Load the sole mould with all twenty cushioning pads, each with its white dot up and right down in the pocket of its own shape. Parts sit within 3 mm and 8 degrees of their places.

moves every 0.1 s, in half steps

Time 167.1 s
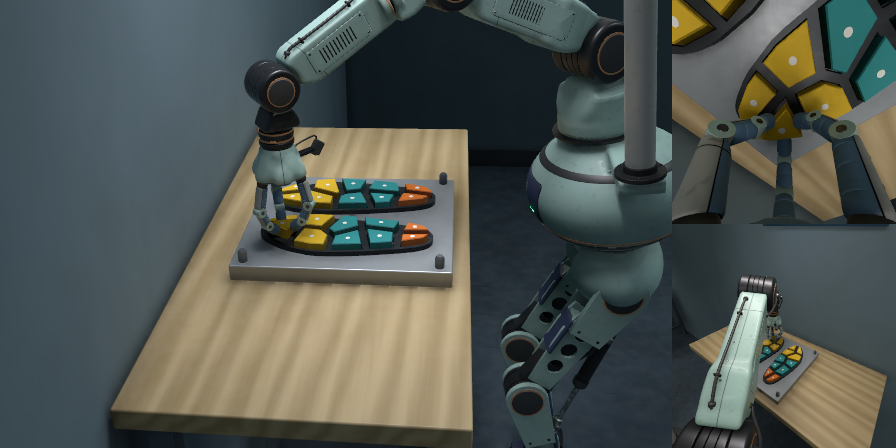C528 R475675591501600500523500403023t500481645i517510645m484510645e547579626

hold
hold
R500506500500504500500t500525485i468483476m531479475
R499510502t500519490i475487484m524484483
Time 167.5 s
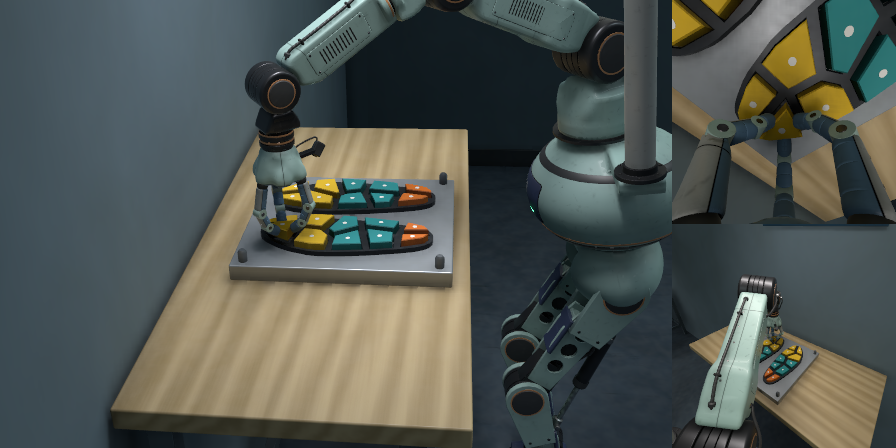C528 R475676591500600500521500402023t500481645i517510645m484510646e547579626

R499512502501504502500t500507497i491495496m509494496
R500508500t500499500i501500500m500501500
R502504499500500500500t500497500i503501500m498502500
R500502500t500497500i503501500m498501500
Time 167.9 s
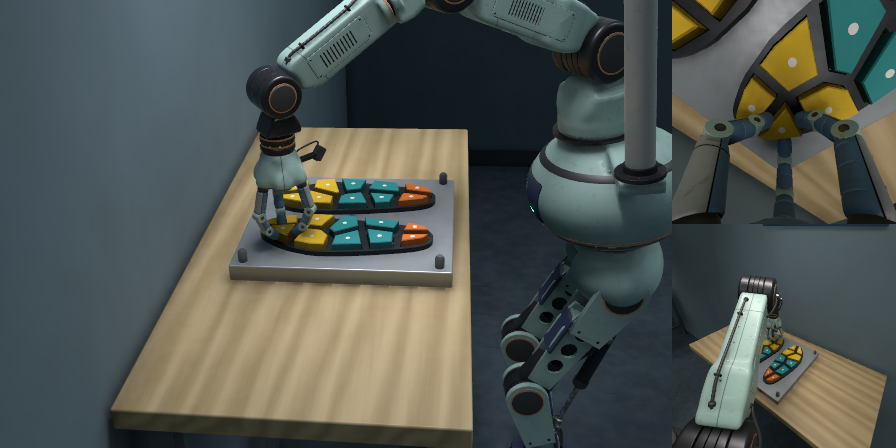C528 R475678591500600500520500402028t500477645i519511646m481512646e547580626

hold
Ri501501500
hold
Ri501501500
R500498500
